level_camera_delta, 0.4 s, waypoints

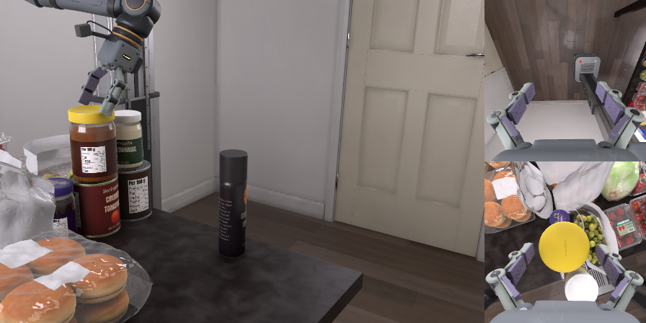R -295 214 1019, -40 87 -30, -59 0 80, 106. L 251 -106 1620, 0 100 0, -56 0 -83, 106. Camera 472, 1 30 95, 100 -2 0

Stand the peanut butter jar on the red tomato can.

R505447506500500500500 L500500500500500500500
